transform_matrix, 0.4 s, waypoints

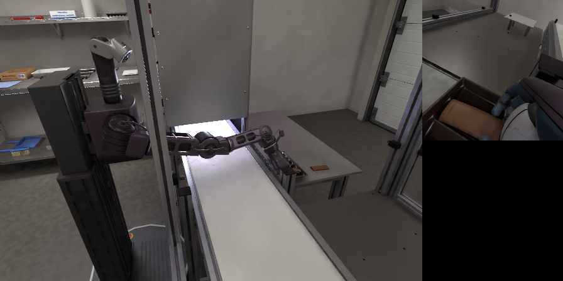R 705 -135 -14, 40 9 -91, 6 -100 -7, 19, tips 14 15 91, 14 55 92, 5 37 57, -8 35 50, -18 34 46. Camera 215 -877 601, 19 86 -47, 97 -23 -3
matrix: 0.915 0.061 0.400 0.705 0.025 -0.995 0.093 -0.135 0.404 -0.075 -0.912 -0.014; gripper: 0.019; thumb: 0.014 0.015 0.091; index: 0.014 0.055 0.092; middle: 0.005 0.037 0.057; ring: -0.008 0.035 0.050; little: -0.018 0.034 0.046

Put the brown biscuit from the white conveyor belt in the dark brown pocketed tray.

matrix: 0.907 0.109 0.408 0.707 0.066 -0.991 0.119 -0.131 0.417 -0.081 -0.905 0.029; gripper: 0.029; thumb: 0.012 0.010 0.091; index: 0.013 0.068 0.091; middle: 0.005 0.036 0.062; ring: -0.008 0.033 0.053
